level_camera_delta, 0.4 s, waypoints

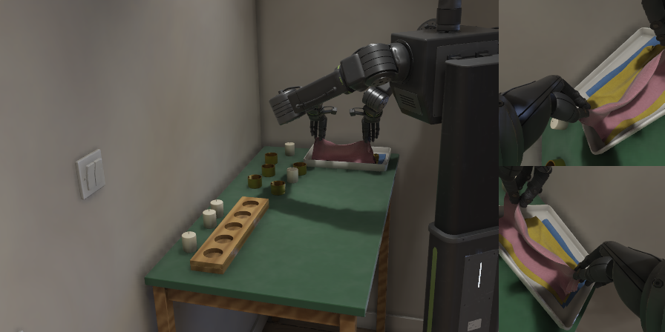R 404 643 1964, 0 100 0, 6 0 100, 0, tips 15 38 105, 18 47 107, 3 37 105, -11 38 103, -24 40 92. L 245 644 2018, 0 100 0, -32 0 -95, 0, tips 10 -33 105, 18 -42 105, 8 -44 106, -10 -38 102, -23 -40 92. Base. Camera 749, -2 35 94, 100 5 0

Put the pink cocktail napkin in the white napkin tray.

R516546544493504501500t502535480i498476489m501492494r500500500l500500500 L515545538493497502500t508467481i498518491m496512493r500501500l500500500 B500500500
